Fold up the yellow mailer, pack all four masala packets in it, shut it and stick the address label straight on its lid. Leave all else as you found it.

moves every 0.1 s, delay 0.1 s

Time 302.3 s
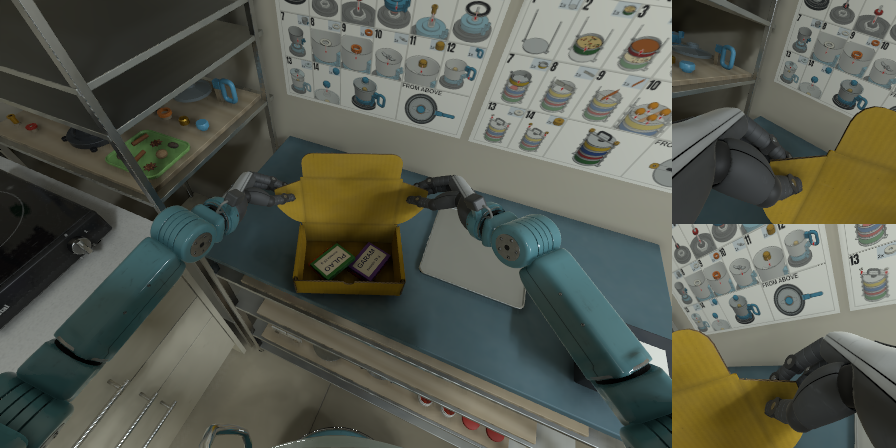C552 R540617360421551534539500592000t516540624i527551624m504554625e594603253 L477617361581550531536500407000t515459624i521447625m504445625e411602260 E500552

Lm500512494e476479515
L500500500i492514493m500511495e479478515
Le482478515
Le484478515
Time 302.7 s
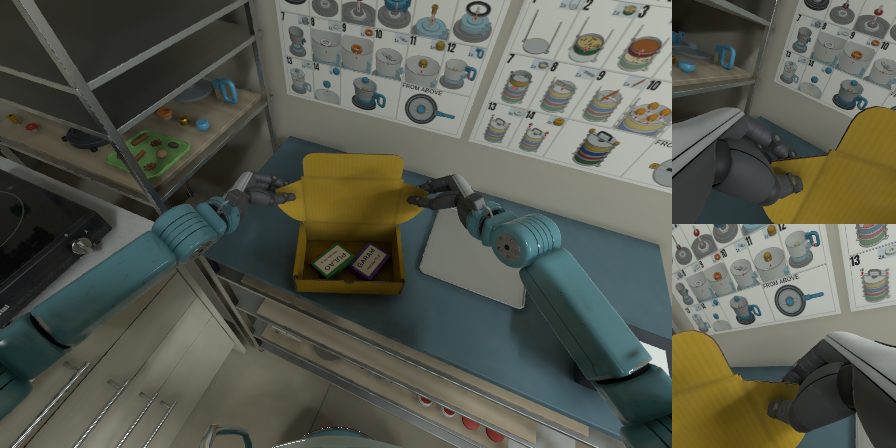C552 R540617360421550534539500592000t514541624i518553624m503554625e594604253 L477618361581550531536500407000t515459624i522447625m503446625e402594266 E500552

Le486478515
Re503498500 Le488479513
Re514491504
Re524484509
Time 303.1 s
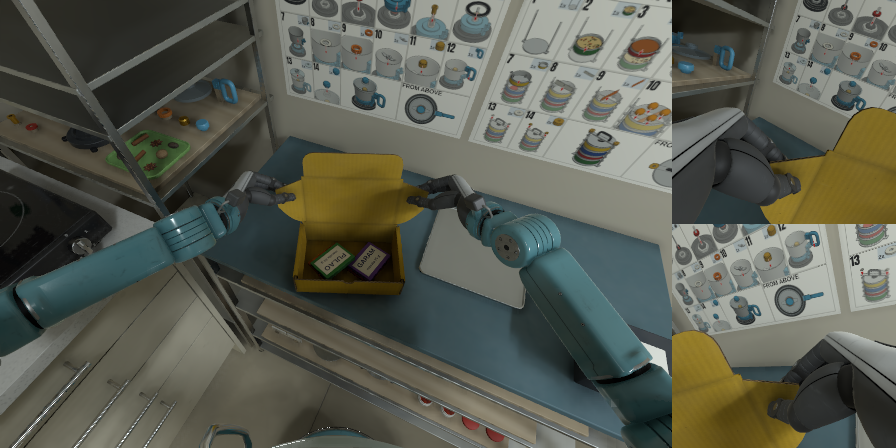C552 R540617360421550534539500592000t514541624i518553624m503554625e594603254 L477617361581550531535500406000t514459624i517447624m503446626e397585272 E500552

Re527479511
Re525478512 Li503517492m502512493
Re522478513
Rt506525488m502489494e520478513
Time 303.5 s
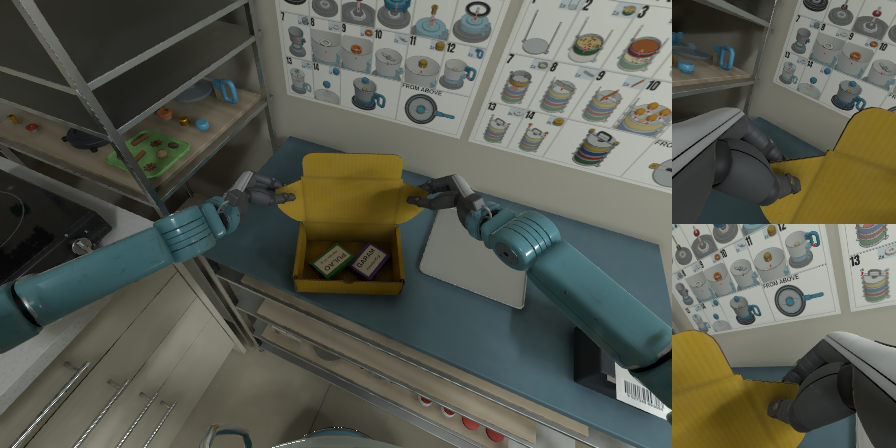C552 R540617360421550534539500592000t514541624i518553624m503554625e604596258 L477617361581550531535500406000t514459624i517447624m503446625e396584273 E500552

Re517478513
R500501499500505500500e506492505 L499502499500496501500
R499501498500511500500e491512493 L499502498500489501500
R499501498500516500500 L499502497499484500500
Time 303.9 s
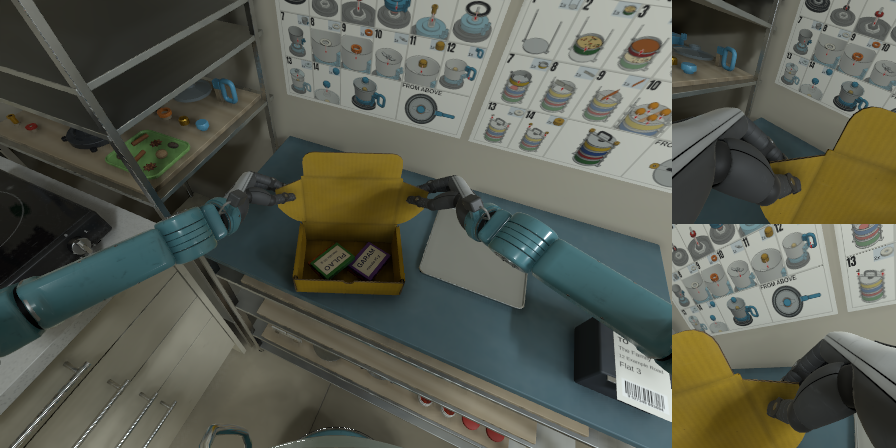C552 R540617360422550538544500590000t514541623i518553624m505554625e610589262 L477617361580550534539500408000t514459624i517447624m504446625e396585272 E500552

R499501498500518500500 L499502498499482500500e518521490
R499501498500518500500 L500502498500481500500
R499501497500518500500 L500502498500481500500
R499501495500518500500 L500502497500481500500
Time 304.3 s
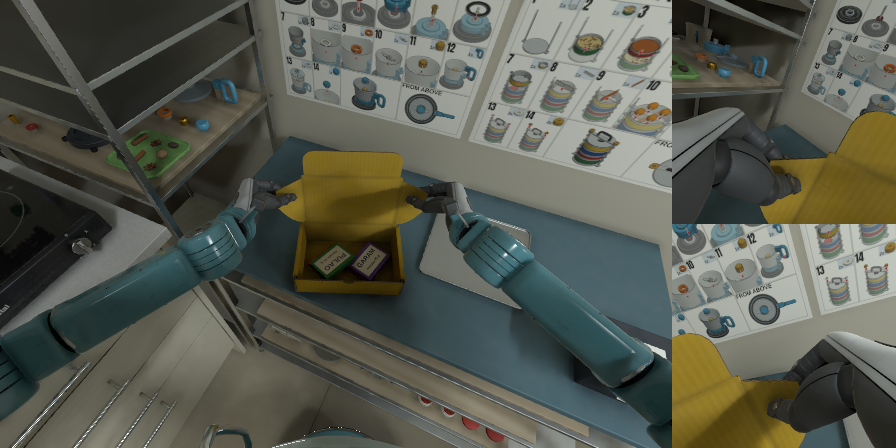C552 R539617360434550555564500577000t514541623i518553624m505555625e600599256 L477617361569550553561500420000t514459624i517447624m504446625e404594268 E500552

R499501495499518500500e468518492 L500502497499481501500e525516497
R499501495499519500500e468515494 L500502496499481501500
R498501495500519500500 L500502496499481500500
R498501494500518500500m500488493 L500502495499481500500
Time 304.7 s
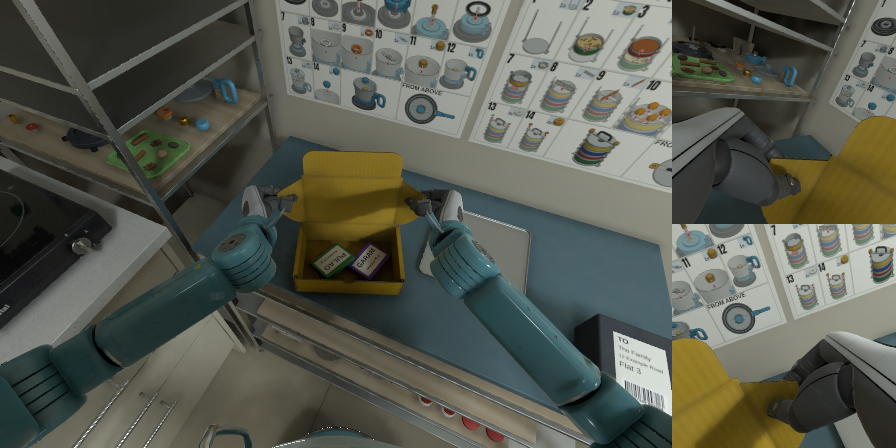C552 R539617358450550570582500558000t514541624i518553624m505555625e587607253 L478617360554550568579500438000t513459624i517447624m504445626e414600267 E500552

R498501494500518500500e470508500 L500502494499481501500
R496500493500515500500e476505502 L502502493500484501500
R493500491500511500500e485503502 L506501490500489501500i503516493m501514492
R488499490500507500500e491500505 L510501489499492500500
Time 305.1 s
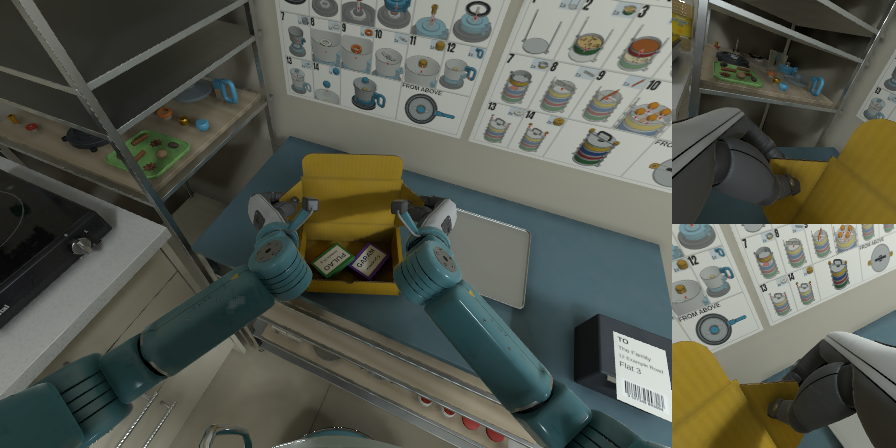C552 R538617355466550580592500539000t513541623i518553624m505555625e575610252 L479617357537549579590500457000t513459624i517447624m504445626e426605265 E500552

R484499493500505500500e489499507 L515501491499494500500
R486499497500503500500e488500505 L514501495t505474488i500515493
R491500499e492501503 Lm503511495
Re497500502 L504501499499500499500
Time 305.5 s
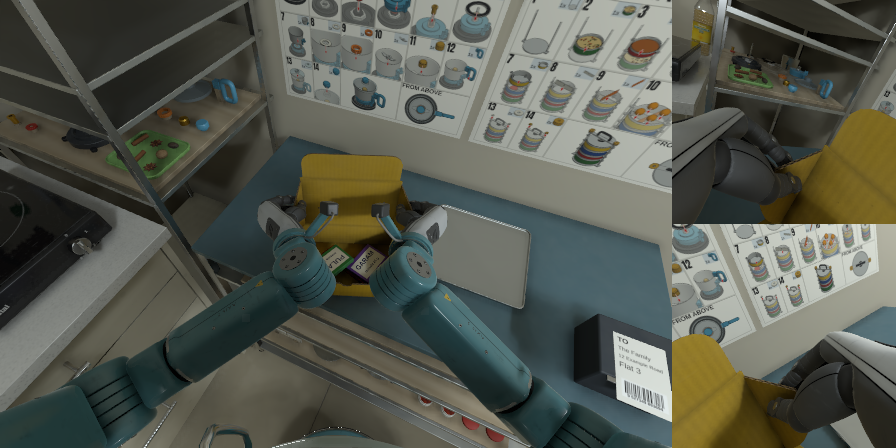C552 R534617353473550582595500531000t515541623i518553624m504553624e571610253 L482617354531550581593501464000t515459624i520446625m501448624e433606265 E500552

hold
Lt502473487i500516493m503510495
Rt504524489m500491495 Lt502474488
Rt502512496i501492497m500495498 Lt500487495i500508497m501505498
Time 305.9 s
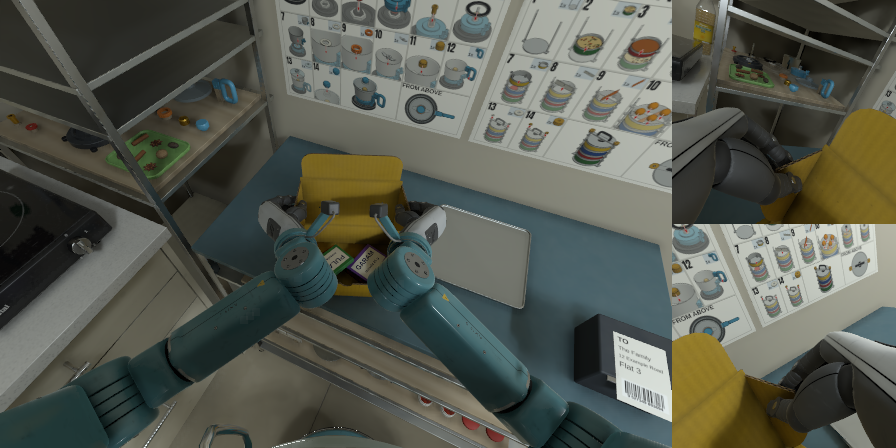C552 R534617353473550582595499531000t515541623i518553624m504553624e570610254 L482617354531550581593500465000t516459624i522446625m504448624e434606265 E500552

Rt500499500i500499500m501500500 L504500499t499500500i498500500m498500500
Ri500501500m500501500 Lt499501500i498499500m498499500
Rt500499500i500502500m500502500 Lt499501500i499498500m499498500
Rt500498500i500502500m500502500 Lt499502499i499498499m499498499
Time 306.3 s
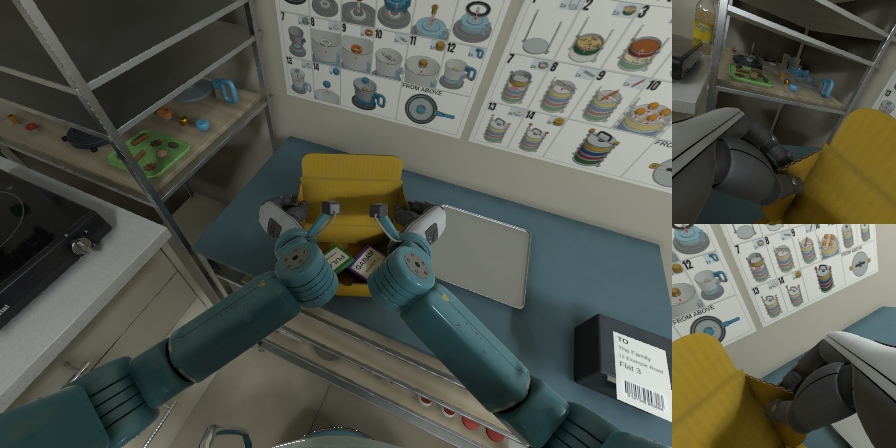C552 R534617353473550582595500532001t515539624i518555625m504555624e570611254 L483617354531550581593500464001t516461625i521444626m502446625e434606265 E500552

Rt500497500i499502500m500503500 Lt499503499i499498499m499497499
Rt500490500i500509500m500510500 Lt500509500i499491500m500491500
Rt500485500i502517499m500517500 Lt500514500i500485500m502486500
Rt500486501i503518499m500518500 Lt500515500i501481499m502483499
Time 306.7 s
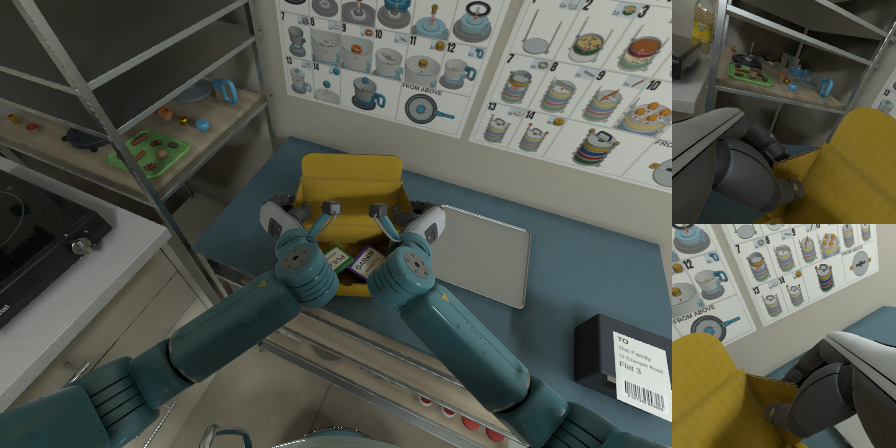C552 R533617353473550582595500532014t515534624i517562625m504562625e570611254 L483617354531550581593500464014t515466624i520437625m501439625e434606265 E500552

Ri503514498m500514499 Lt500510500i501488499m502485499
Ri502502500 Li501499500m503490499
Ri501496501m500498500 Li500505501m503495500
R502500500500499500500m500494501 L496500502500503500500i500505501m501504501
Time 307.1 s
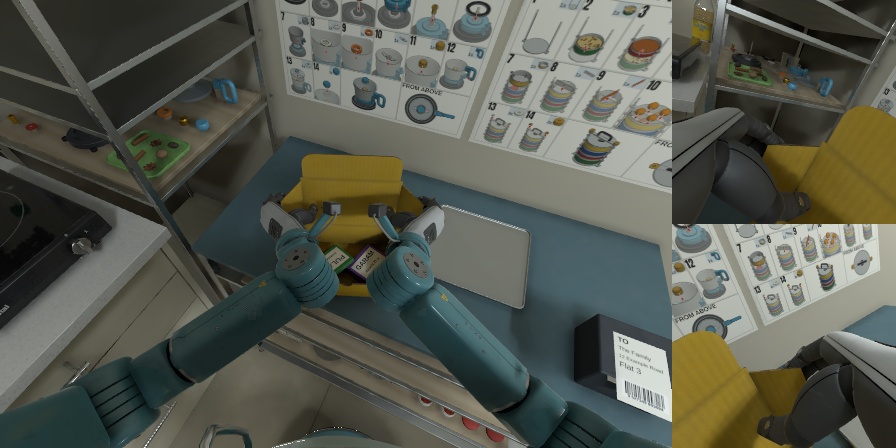C552 R533617353472550582595500532041t515522625i521577624m504579624e570611254 L483617354532550580593500464041t515478624i521424625m505421624e434606265 E500552

R506500499500496500500i500495501m500493501 L490500505500509500500m499507501
R510500499500492500500 L486500506500513500500i500502500
R511500501500489500500i500499500 L487499505500514500500m499504501
R512496496500490500500 L488495498500511500500e468492498
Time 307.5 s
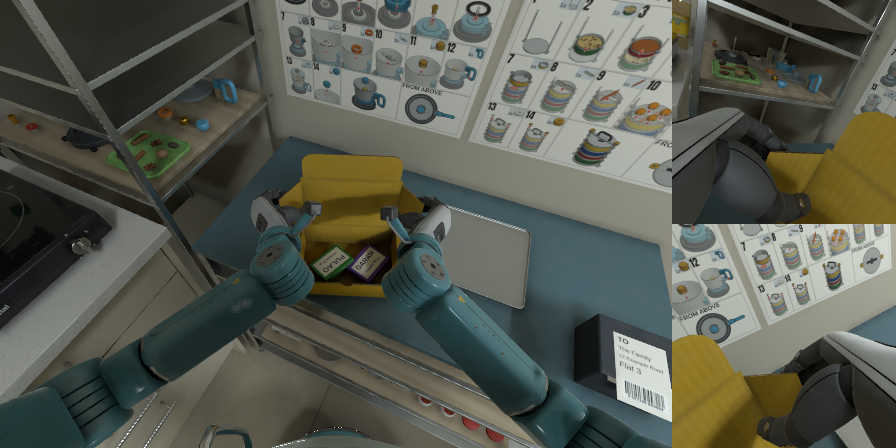C552 R536617353466550579592500540035t515522625i521571625m504572625e575610253 L480617356542550576587500451036t515478624i521428625m504427625e427605264 E500552

R513490487500494500500 L487490488500506500500m500501500
R512487480500497500500 L486487481500504500500
R511487478500498500500 L486487480
R511492486500494501500e527492490 L486491489500506499500
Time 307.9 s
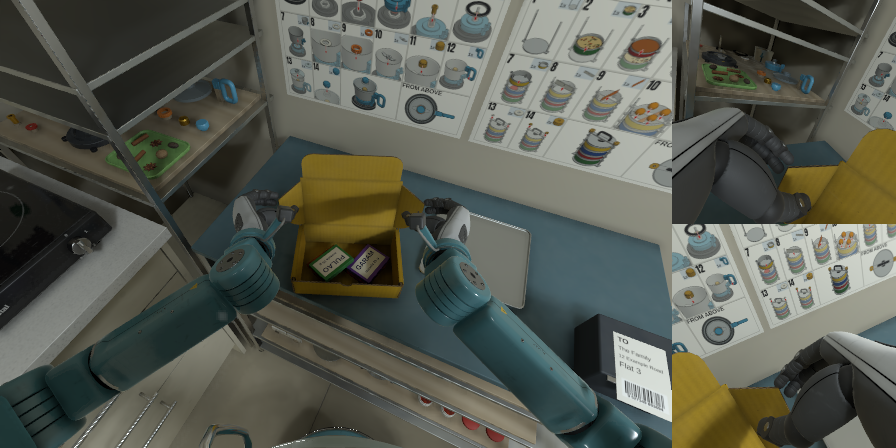C552 R540613347459550576588500547035t515522625i521572625m504572625e585608248 L474613350549550571582500443035t515478624i521429625m504428625e415603262 E500552

R512499498500487501500 L488499500500512499500
R512504506500483502500 L490504507500517498500i500499500
R511506508500482502500 L490506508500518498500e466477500
R510506507500482502500 L490506508500518498500e468475502
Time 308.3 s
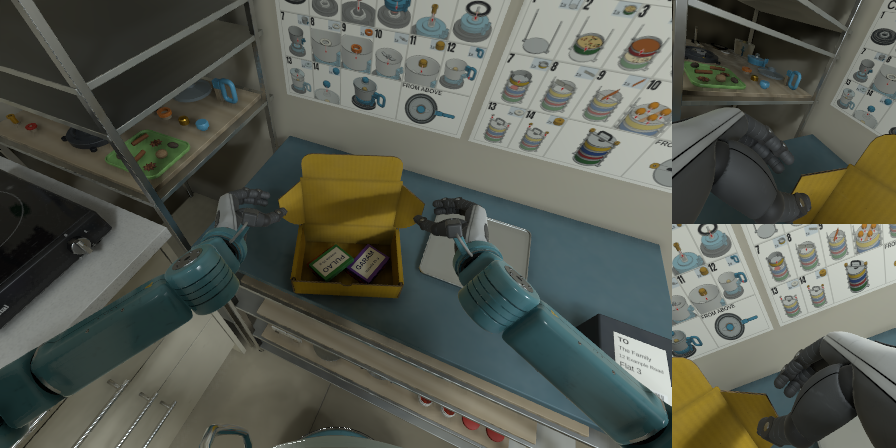C552 R544612345444549567577502563035t515522625i521572625m504572625e599603245 L470613350562549561571498429035t515478624i521428625m504428625e403598259 E500552

R511505507500482503500 L490506508500518497500e472475503
R511505507500482503500 L490505509500518497500
R511504508500482502500 L490505509499518498500
R511505507500482502500 L490505509499518498500
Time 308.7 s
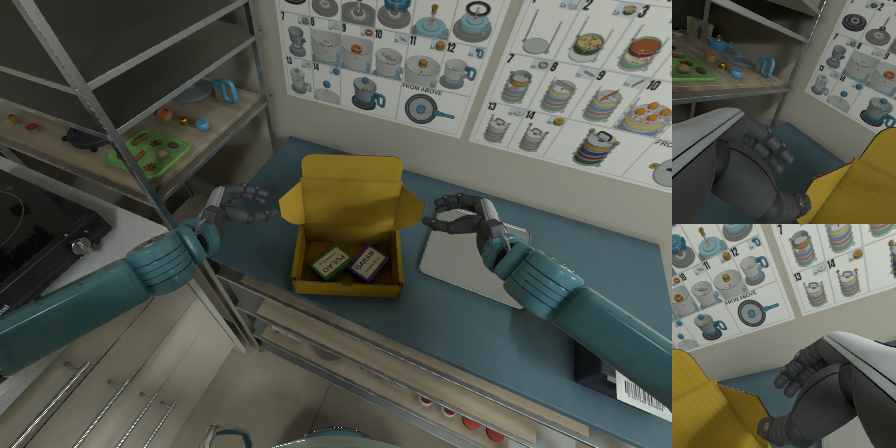C552 R548615348427547550558504582035t515522625i521572625m504572625e613592247 L467615352578547542549496413036t515478624i521428625m504428625e391588260 E500552

R510506507500482502500 L491505509500518497500
R508505516500486502500 L494505517500514498500
R506503530500491502500 L499504529500509499500
R503502528 L501502528
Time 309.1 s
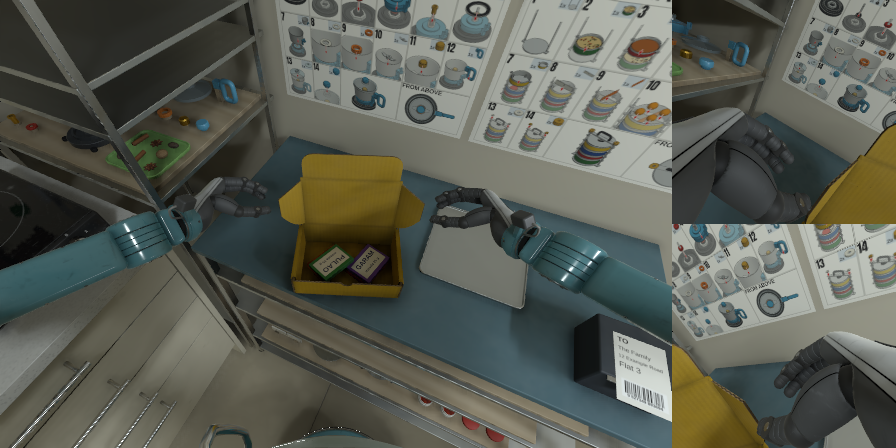C552 R551616353416544532538505592035t515522625i521572625m504572625e621580254 L464617358587544523529495404036t515478624i521428625m504428625e386578267 E500552

R501500514 L501501515500502500500
hold
R499500499500500499500
hold
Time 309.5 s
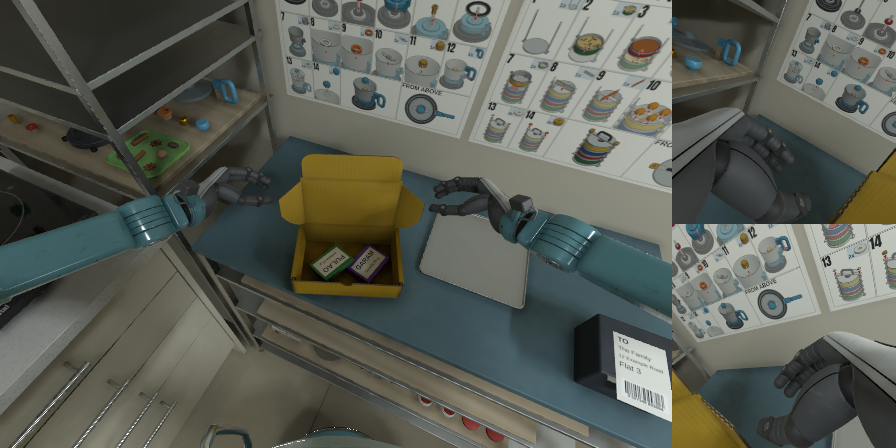C552 R552617358415544530536506593035t515522625i521572625m504572625e620577262 L465617364588544521525495403036t515478624i521428625m504428625e389574275 E500552

R500500501
hold
R498499500 L502500499
R488500502 L510500498500499500500
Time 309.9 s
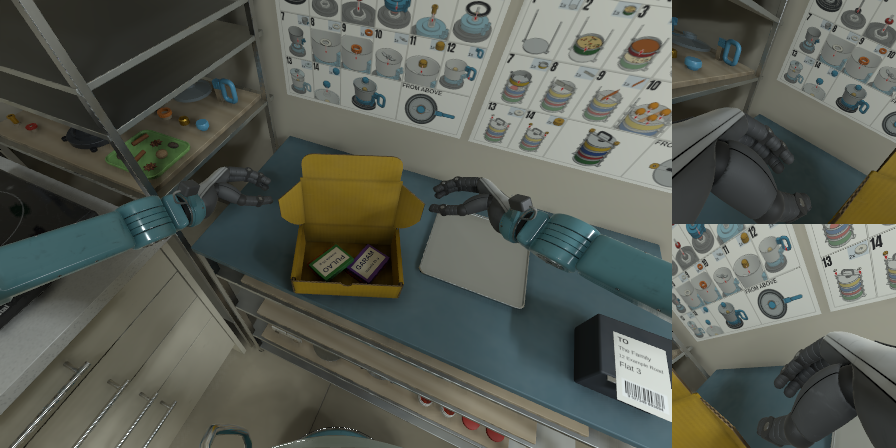C552 R552617358416544530536505593035t515522625i521572625m504572625e620577262 L465617363587544521526495404036t515478624i521428625m504428625e389574275 E500552

R480501503500499500500 L518500496
R478501502 L521500496500499500500
R480500500 L520500497
R481499496 L519499495
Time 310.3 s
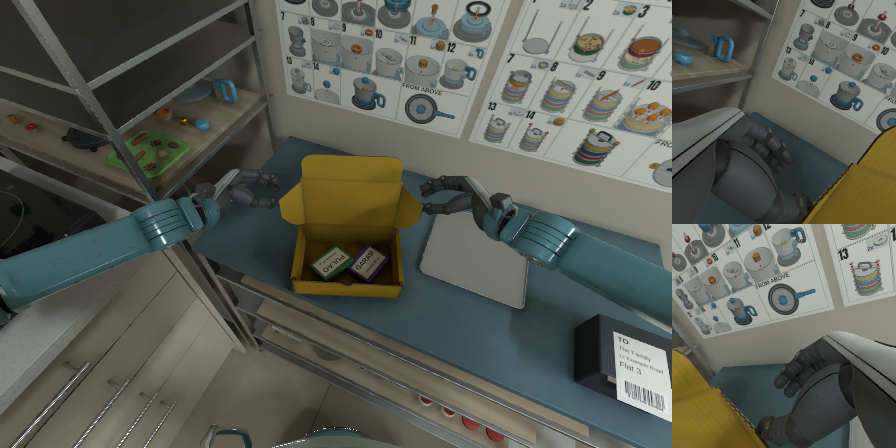C552 R544617359415544529535505593034t515522625i521572625m504572625e617580264 L472617362587544522527494404036t515478624i521428625m504428625e391578274 E500552

R481500494t501499499 L518499493
R481500495e492508501 L518500494
R481500498 L519500497e509506504
R482500500 L518500499
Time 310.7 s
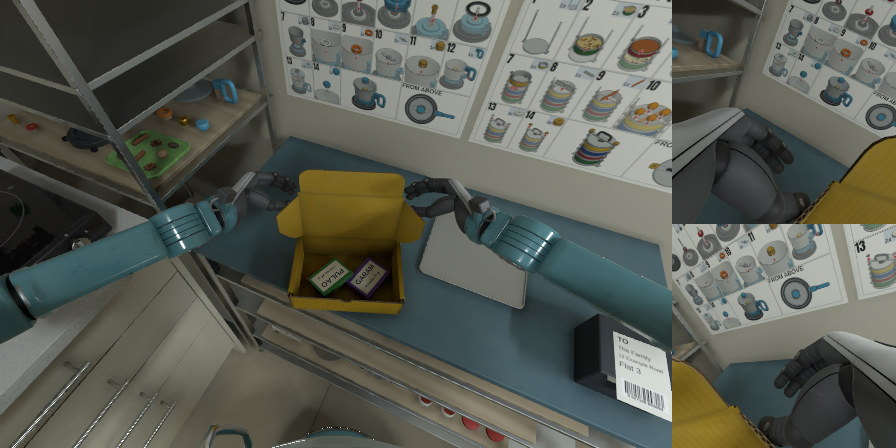C552 R536617357415544529535505593034t515522624i521572625m504572625e613584264 L480617360587544522527495404035t515478624i521428625m504428625e395582274 E500552

R483500501 L518500500t500501500
R485500503 L515500502
R488500504t500500501 L512500503
R493500503 L506500503
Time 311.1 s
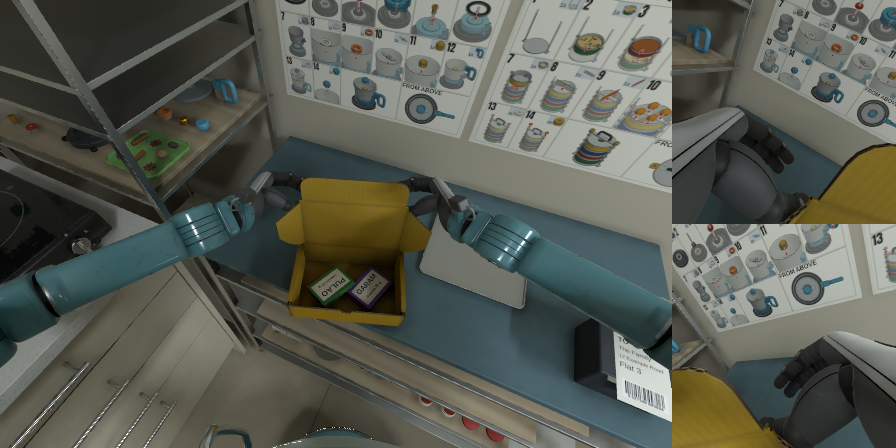C552 R529617358415544529535505593035t515522624i521572625m504572625e609587266 L486617360587544522527495404036t515478624i521428625m504428625e399584276 E500552

hold
hold
R502500500 L498500500m500499500
R512501502t500496500i500504500m500504500 L489500502t500503500i500497500m500496500
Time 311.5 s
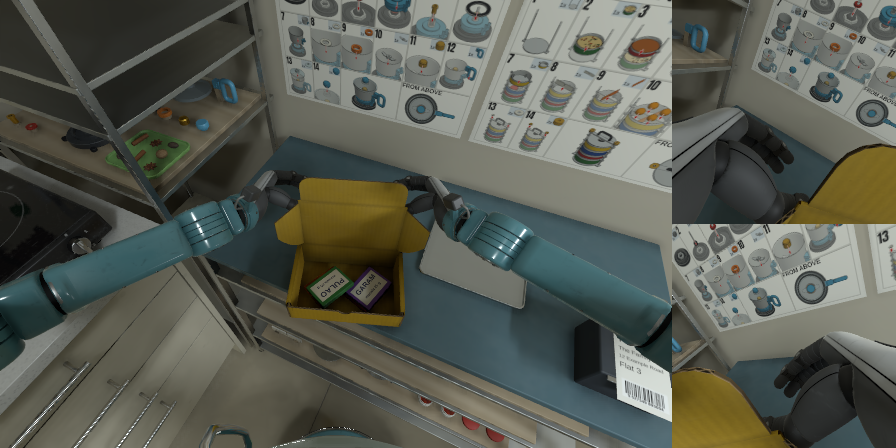C552 R528617359415544529535505594035t515522625i521572625m504572625e607588267 L487617361587544522527495404036t515479624i521428625m504428625e401585277 E500552

R522501502 L479500505
R528500497t500497500 L474500503
R529500491501501500500 L473501498501501500500
R530500486502502500500 L472500494502502500500
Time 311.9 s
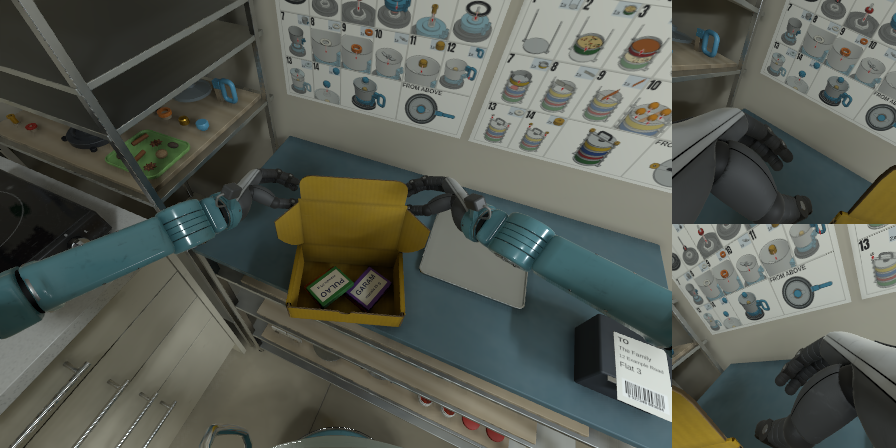C552 R537617358415544529535505593042t515518625i521575625m504575625e612585265 L479617362587544522527495404042t515481624i521425625m504424625e397582276 E500552

R531501484502502500500 L472501491502502500500
R531500483502502500500 L472501490501502500500
R528500483 L473501489501502500500
R518500481501501500500 L482499485
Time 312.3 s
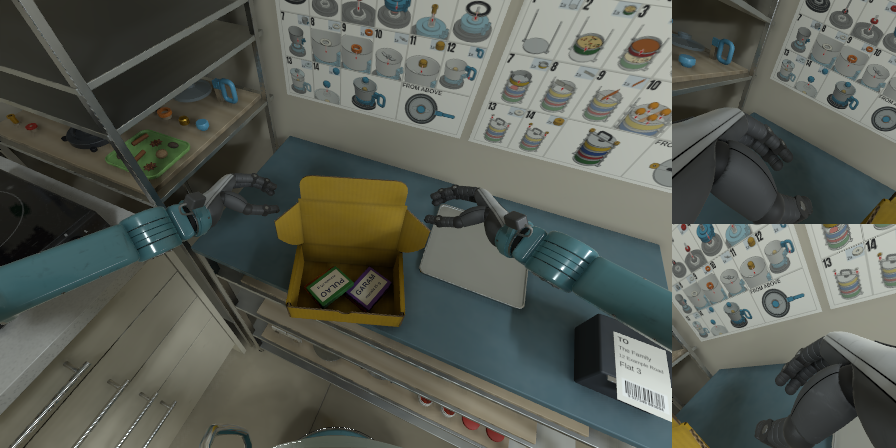C552 R550617351416544533538503592042t515518625i521575625m504576625e619582255 L467617358588544521524497403042t515481624i521425625m504424625e389578271 E500552

R507500479 L492500479
R501500478 L497500476
R499500479 L498500477
R494500487 L505500485
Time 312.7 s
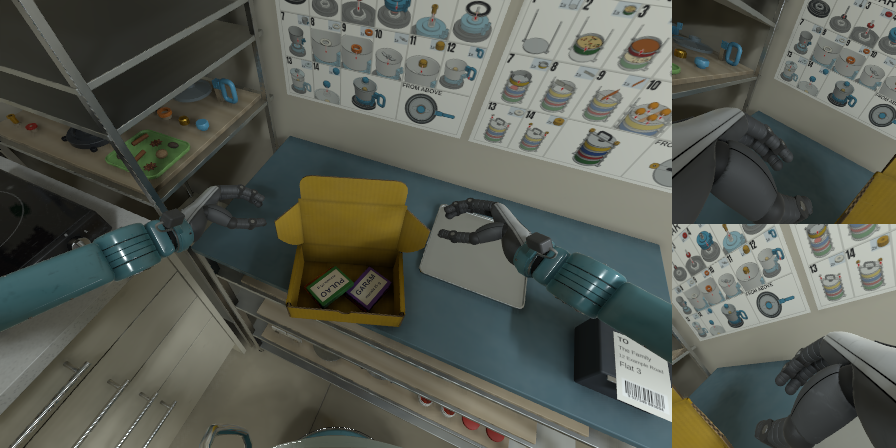C552 R554617343417544534539502592042t515518625i521576625m504576625e623581246 L463617349588544520524498403042t515481624i521425625m504424625e384577263 E500552

R489500496e498503501 L511500494
R491500501e498501505 L509500500
Re499500502
hold
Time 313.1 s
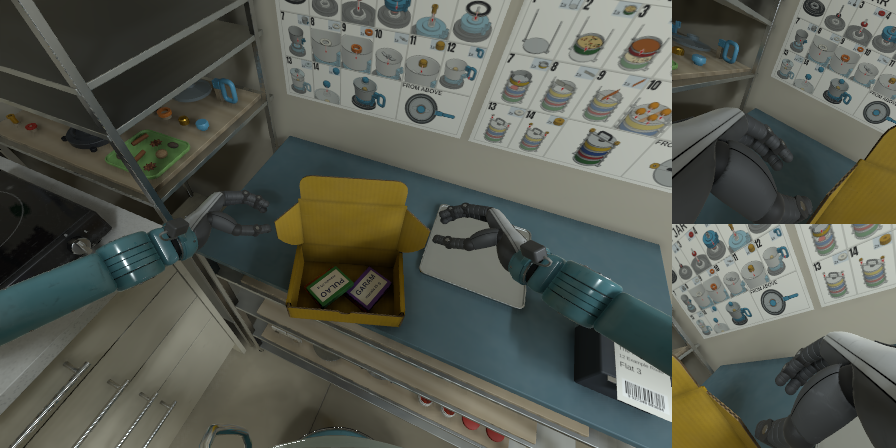C552 R550617340417543534539502592042t515518625i521576625m504576625e622582243 L466617347588543520524498403042t515481624i521425625m504424625e384580260 E500552

hold
R495501502 L504501502
R491501504499499500500 L508501503
R489500501 L508500500499500500500
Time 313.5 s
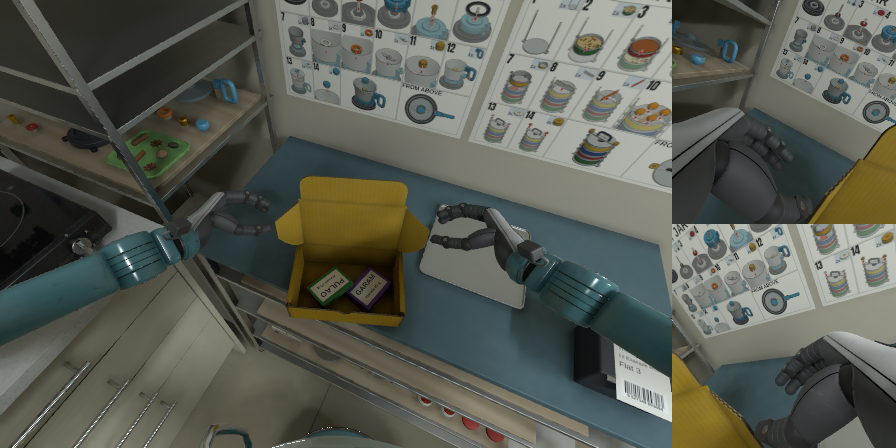C552 R549617341416543534538502592042t515518625i521576625m504576625e622583244 L467618347588543520523498403042t515481624i521425625m504424625e384580261 E500552

R491499496 L507499496
R491500494 L506499495
R493500496 L506500496e501502500
R494500498 L505500498t501501500e501501501
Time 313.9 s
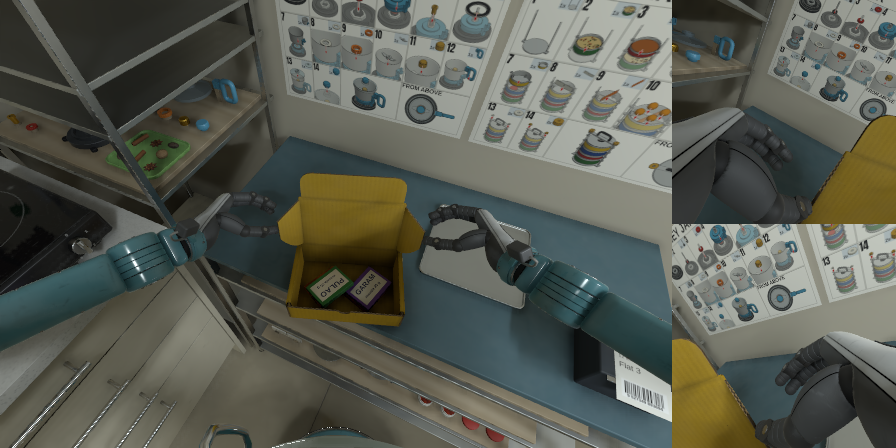C552 R545617340416544533538503593042t515519625i521576625m504576625e620584245 L470617346588544520523497403042t515481624i521425625m504424625e386581261 E500552

R494500498 L504500499e501501500
Rt500499499 Le501501500
hold
hold
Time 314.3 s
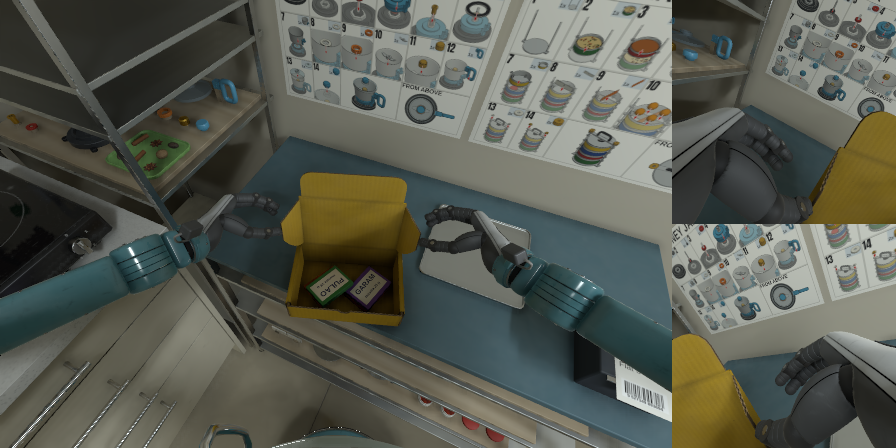C552 R544617339416544533538503593042t515518624i521576625m504576625e619586245 L471617345588543520523497403043t515482624i521425625m504424625e386581261 E500552

hold
R499500505497500501500t500496500i500503500m500503500 L502500505497501500500t501504500i500497500m500497500
R498500508494498501500t500492500i500506500m500506500 L504500509495503500500t501507500i500494500m500494500
R493500508496492501500 L509500507496509500500t501508500m500495500
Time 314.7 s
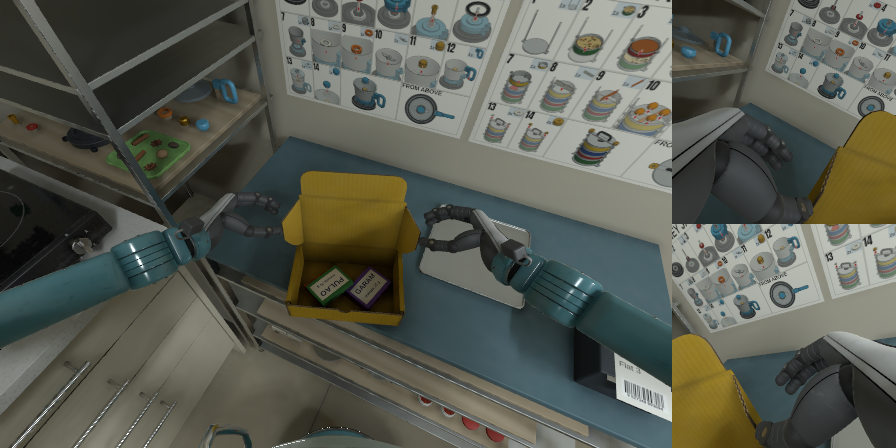C552 R543617340416544531537506593045t515517624i521577625m504577625e620585246 L472617347588544517522494403046t515483624i521423625m504423625e386580263 E500552

R487500504499487501500t500493501 L514500502498514499500t501507500
R482499502500484501500t501496501 L517499499499516499500
R481499502500484501500 L519499498500516499500
R482500503500486501500 L518499500500514499500
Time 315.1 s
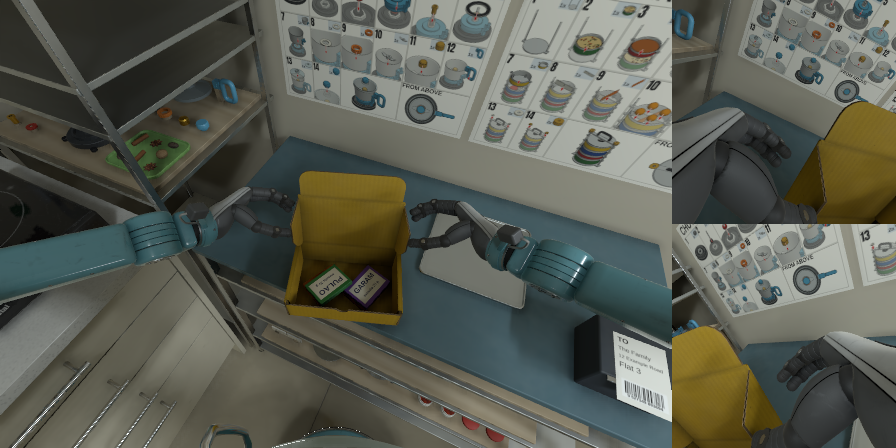C552 R537617341411543513519508598057t514509624i521581625m504581625e622578257 L478617346590543498502491400057t514491624i521419625m504419625e387570275 E500552

R483500503500488501500t502500500 L517499500500512499500t502500501
R489500502500493500500t502501500 L511499500500507500500t502499501
Rt502502500 Lt502498501
Rt502502500 Lt502497500
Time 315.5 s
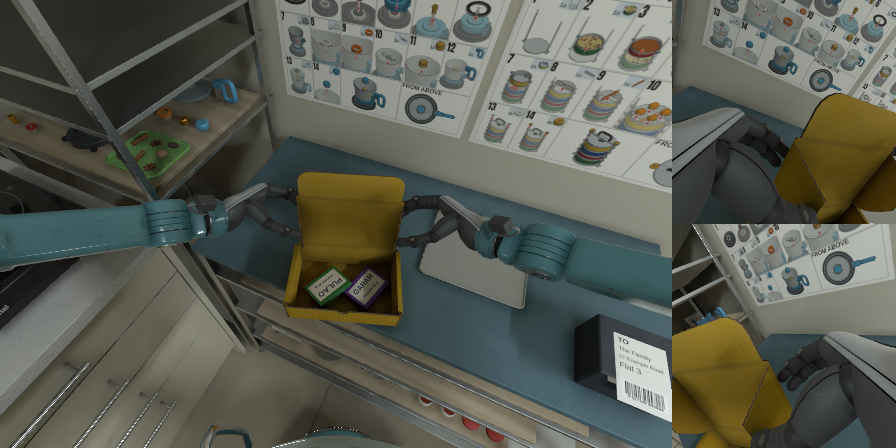C552 R532617342409542501505508600057t515509624i521581625m504582625e621570268 L483617346590542486488492401057t514491625i521419625m504419625e392562285 E500552

Rt502502500
Rt501503500i500497500m500497500 Lt501499500i500503500m500503500
R499500501t500508500i500492500m500492500 L500500501t501495500i500508500m500508500
R498500502t500512500i500488500m500488500 L499500502t500489500i500512500m500512500
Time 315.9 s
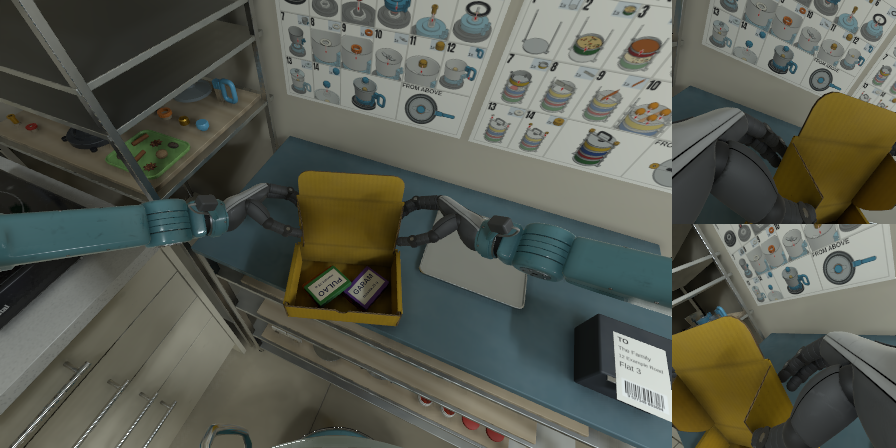C552 R532617342409542501505508600053t515512624i521580625m504580625e621569269 L483617346589542486488492401054t515488625i521420626m504420625e392562285 E500552

R497500503499499500500t500512500i500489500m500489500 L498501502t500488500i500511500m500511500
R496501503t501504500i500499500m500501500 L499501502499499500500t501489500i500501500m500505500
R493501504t502510498i500496499m500500499 L504501502t501496499i500504499m500501499
R490501503t502521495i500489497m500496498 L510500500t502488496i500509497m500502498
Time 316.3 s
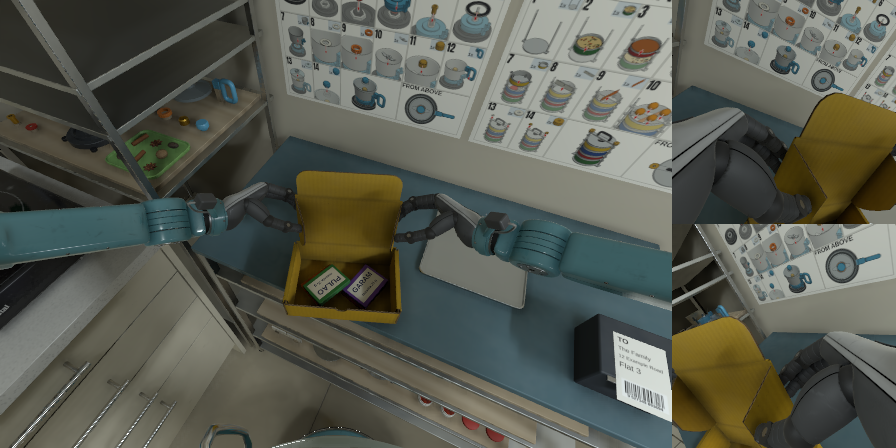C552 R530617343409542500504509600041t515517625i521573626m504573625e620568271 L483617347590542486489491401035t514479625i521429626m504430625e392562286 E500552

R489500503t502527492i500483495m500492497 L512500501t503479493i499516495m500506497
R490500502t502521494 L511500501m500506498
R491500502t502518495i499486496m500491498 L509500501t502482495i500514497m500508499
R491500502t501512497i499488497m500493499 L508500501t501487496i500511497m500507499
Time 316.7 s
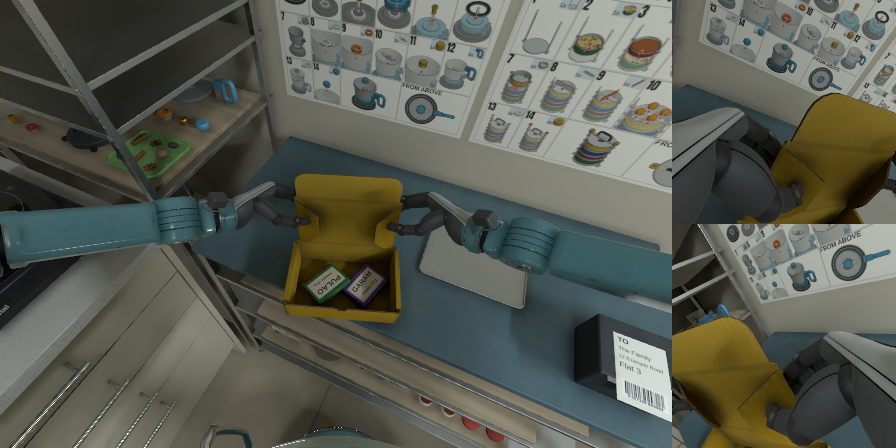C552 R526617344409542500504509599012t516537620i521562622m504566622e618571272 L487617347590542486489491401012t516464620i520441622m504436623e394563287 E500552

R494501501t501511497i499488498m500493500 L506500501t501490498i500510498m500507500
Rt501506498i500493499 Lt500496500i500506499m500504500
Rt501501500i500496500m500498501 Lt500500501i500503500m500501501
Rt500498502i501499501 Lt500503502i500501501m500499501
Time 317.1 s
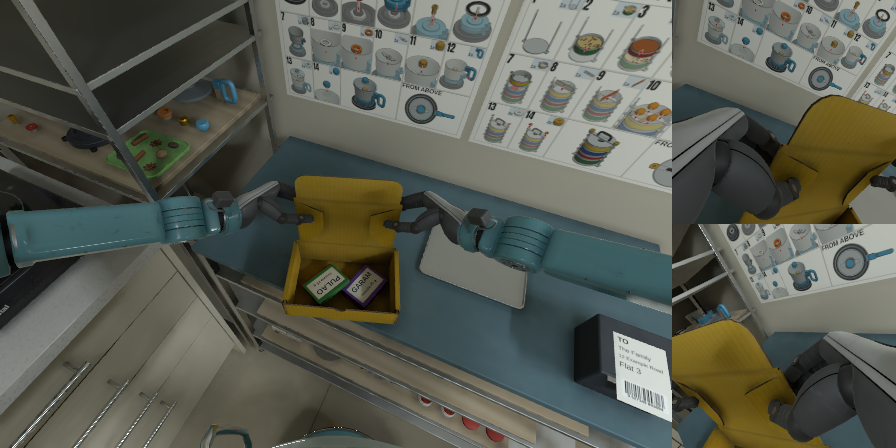C552 R525617345410543500505509599002t515540620i520556622m504559622e617572273 L488617348590542487490491401004t515462621i521445623m504442623e395564287 E500552

Ri500498500m500500501
R497500500t501508498i500493498m500497500 Lt502492498i500507498m500502500
Rt502513495i500490496m500496499 Lt502486495i500509497m500504499
Rt503516493i500489496m500495498 Lt502489496i500507497m500503499
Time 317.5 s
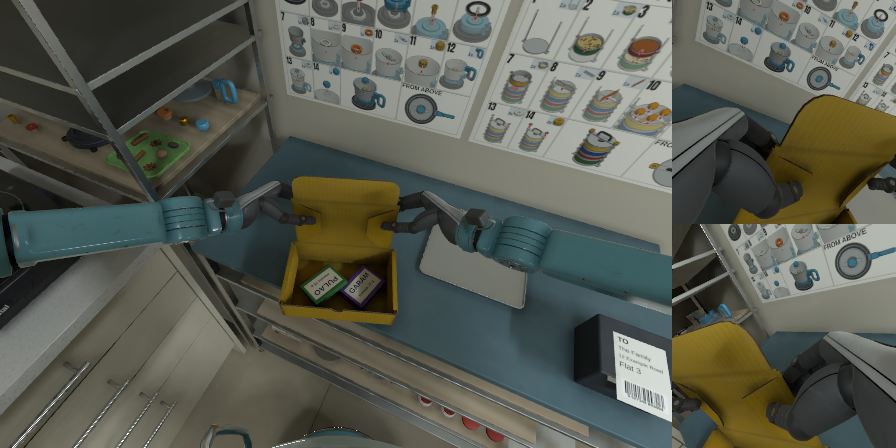C552 R524617344409542500504509599003t515539622i521556623m504558623e616572273 L489617348590542486489491401006t515464622i521445624m504442623e395564288 E500552

Rt502515493 Lt501493498i499505498m500501500
Rt502514494i499489496m501494498 Lt501492497i499506497m500501499
Rt501509497i499491497m501496499 Lt502488496i499510497m500505499
R500500504 L501500504
R500500510t502513496i499490497m500496499 L501500510
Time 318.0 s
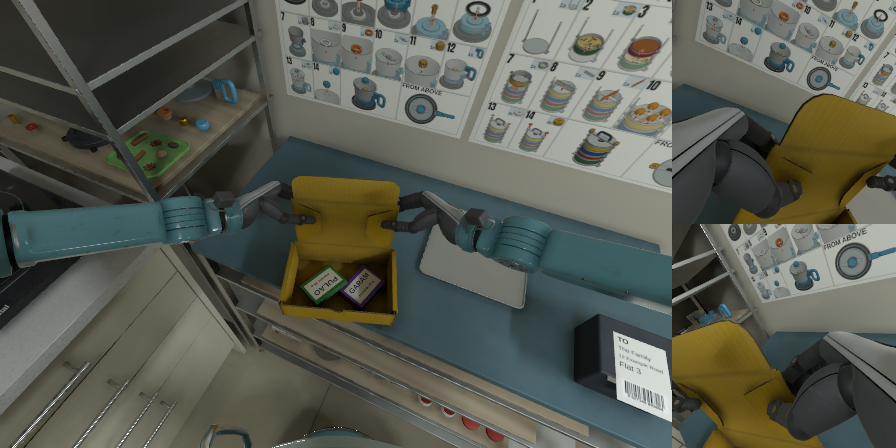C552 R524617344409542500504509599001t515540621i521555624m505556623e616572273 L489617348590542486489491401005t515463622i521445623m504443623e395564288 E500552

R501500518t502516494i499489496m500495498 L502500517t502486495i500510496m501505498
R502500523t502519492i499487495m500495498 L503500523t502483494i500512495m501506498
R502500526 L504500526t502480492i499514494m500506497
R502499526t503521491i499485493m500492497 L504500526t503479492m500506497
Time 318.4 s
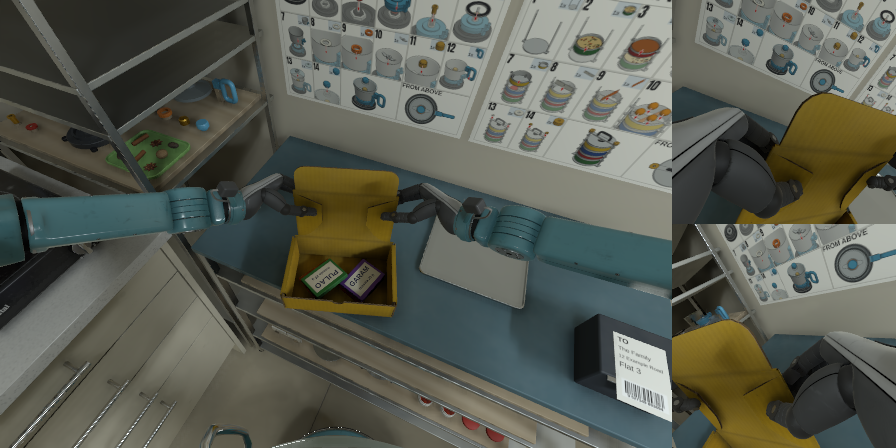C552 R525617351409542500504509600001t515539622i520555624m505556624e614569279 L489617354590542486489491401004t515464622i521446624m505445624e400562292 E500552

R501499520 L503500519t503477491i498516493m500508496
R500499512i500484493 L502500512
R500500505 L501500506
hold
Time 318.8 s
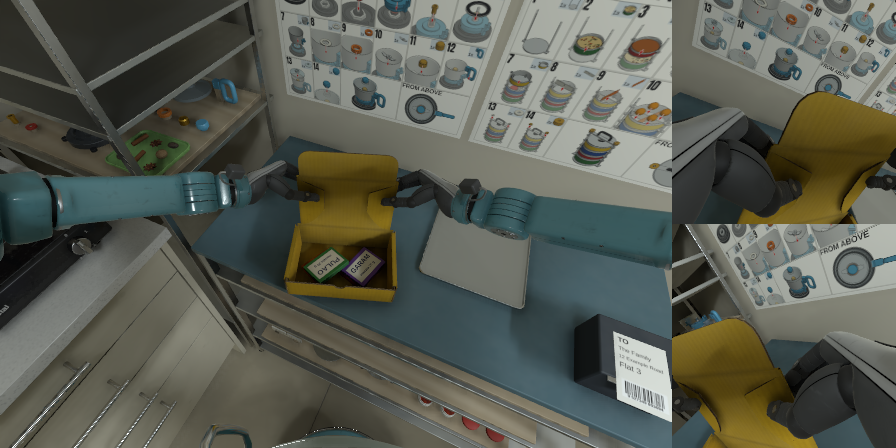C552 R526617359409542500504509599000t515539622i518555624m504554624e610564286 L490617362590542486489491401003t514464623i517446624m504446623e406559297 E500552

hold
hold
L499501502t502488496i502509496m500504498
L498502504499500500500t500499500i500501500m500501500
Rt502518493i500486494m500494497 L497502506498500500500t500501500i500499500m500499500
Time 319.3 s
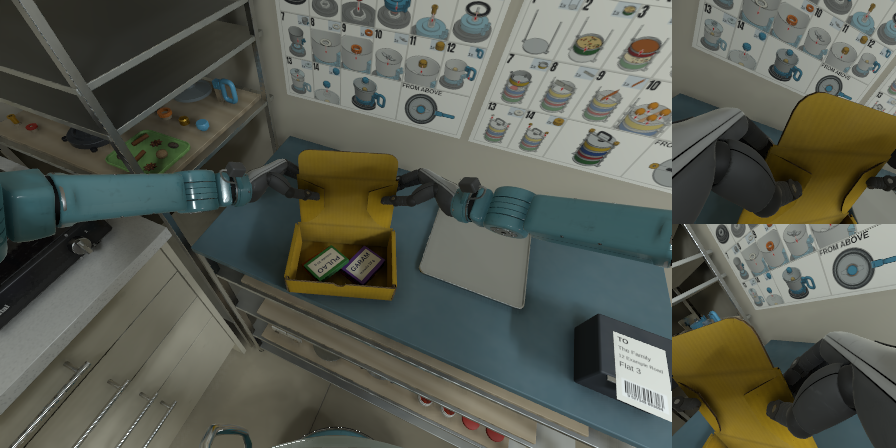C552 R526617360409542500504509599000t515539622i520555624m504555624e609564286 L490617363590542486489491401003t514464623i517446624m504446624e407559297 E500552

Rt501513495i500489496m500496498 L495502506498500501500t500501500i499498500m500498500
L489501504498498501500t499501500i499497500m500497500
L483500502499495501500t499502499i499497500m500497500
Ri500490496 L478500501500492501500t500508500i500490501m500489501
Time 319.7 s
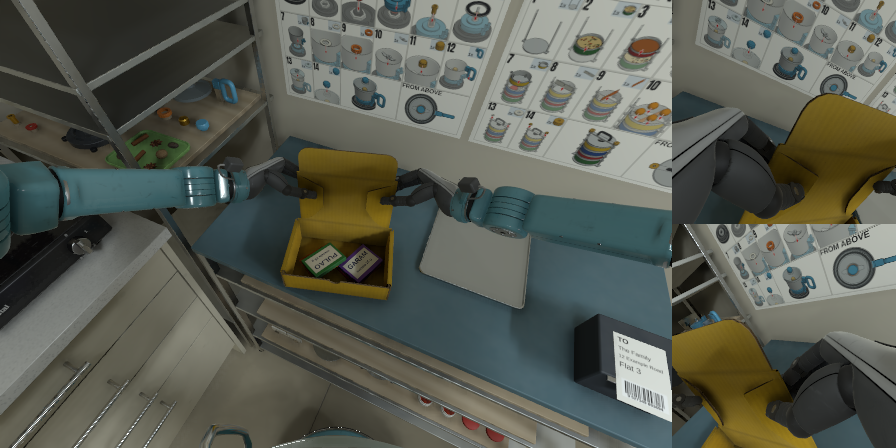C552 R526617360409542500504509599001t515539623i520555625m504555624e609564286 L488618365590542485490488401009t514468624i516444624m504444624e408558298 E500552

L475499501501490501500t501515500i501485501m500485501
L473499501500489501500t502522500i503480501m500481501
L470500501500488502500i502481500
L470499502501488502500t501509500i503487500m501488500
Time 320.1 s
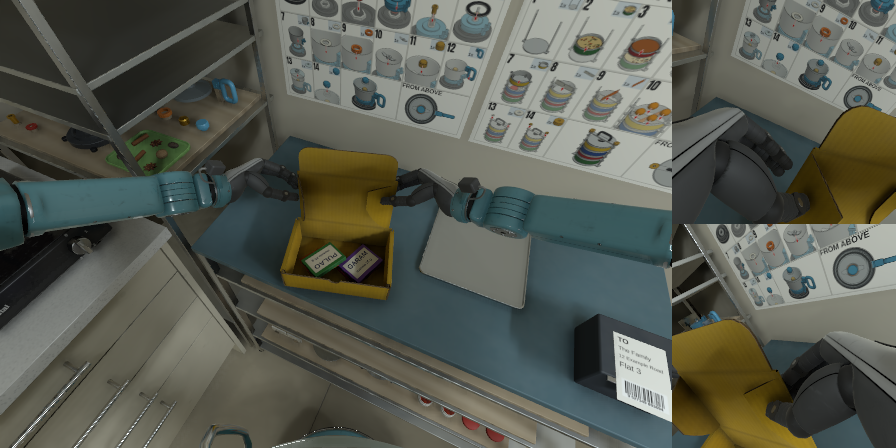C552 R526617360409542500504509599001t515539623i520555625m504555624e609564286 L477618366590544498504488401038t515482624i517429625m503429625e399559292 E500552

L472498502503489504500t500502501i503494500
L482495501506496508500t500499501
L494493500509503511500m500498500
L500491501511506513500
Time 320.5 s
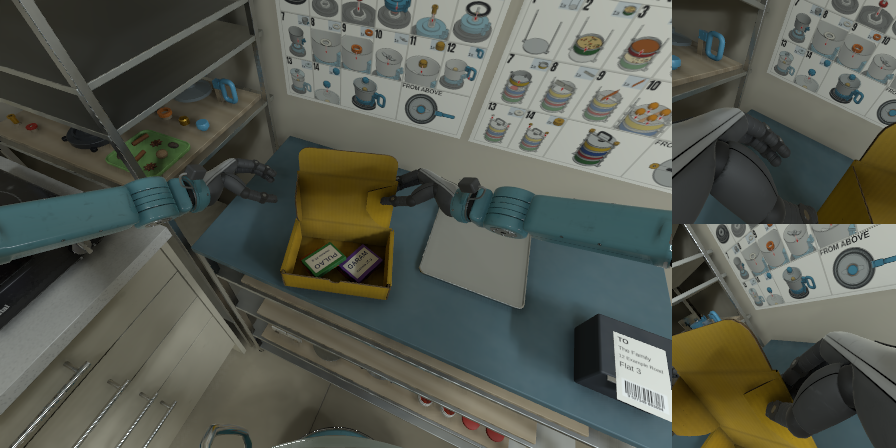C552 R526617360409542500504509599001t515539623i520555625m504555624e610564286 L466617367586550512518493402059t515491624i521417625m504417625e391563284 E500552

L501491500511507514500
L501490499511507514500
L501490499511507514500
L501491499511506513500
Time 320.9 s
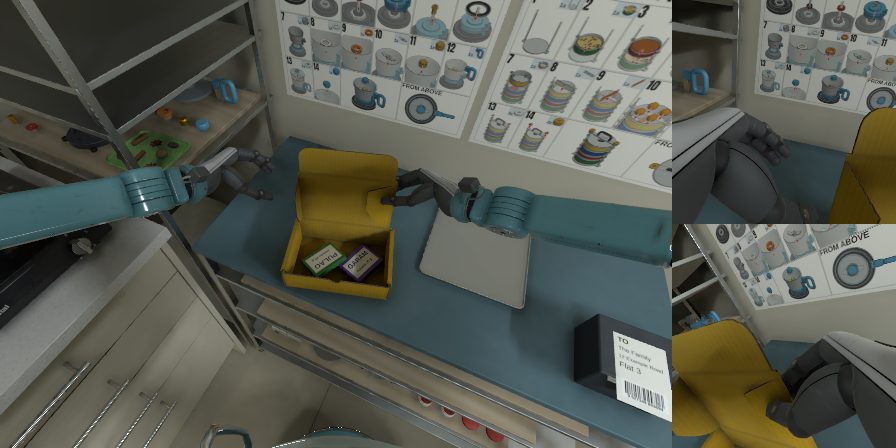C552 R526617360409542500504509599001t515539623i520555625m504555624e609564286 L466613367576564514508512401058t515490625i521417625m504417625e390560284 E500552

L501491500510506513500
L501492499510507514500
L502491499511507514500
L502492499511506514500e499488503
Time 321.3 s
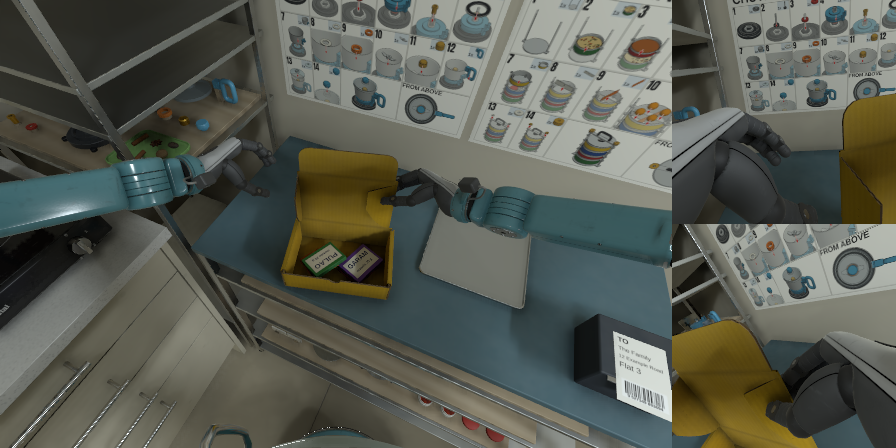C552 R526617360409542500504509599001t515539623i520555625m504555624e609564286 L466610367563576518494527404058t515490625i521417625m504417625e389556285 E500552

Rt500513495m501495498 L501491499511506513500
L501491498510507513500
L501492498510507514500
Rt500515495i500489496m500494497 L501492499511507514500
